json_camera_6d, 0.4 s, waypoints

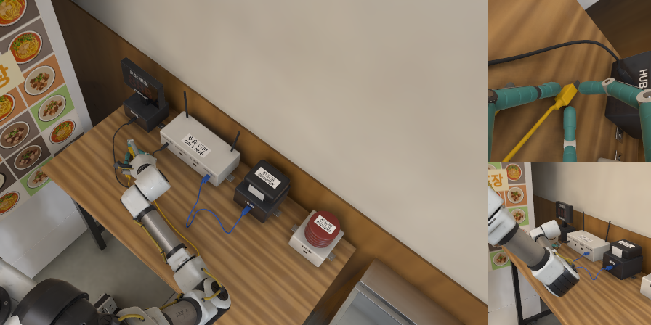R -382 -41 1514, -42 -35 84, 68 -74 4, 26, tips 0 -18 199, 17 9 200, -17 10 199. Base. Camera 1335, 10 -50 -86
{"arm": {"position": [-0.382, -0.041, 1.514], "rotation": [-0.603, -0.582, -0.546, 0.676, -0.736, 0.038], "gripper": 0.026, "thumb": [0.000, -0.018, 0.199], "index": [0.017, 0.009, 0.200], "middle": [-0.017, 0.010, 0.199]}, "base": [0.000, 0.000, 0.000]}

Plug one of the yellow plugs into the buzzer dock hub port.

{"arm": {"position": [-0.383, -0.041, 1.515], "rotation": [-0.602, -0.583, -0.546, 0.676, -0.736, 0.039], "gripper": 0.000, "thumb": [0.000, -0.001, 0.193], "index": [-0.006, -0.004, 0.190], "middle": [0.006, -0.003, 0.190]}, "base": [0.000, 0.000, 0.000]}
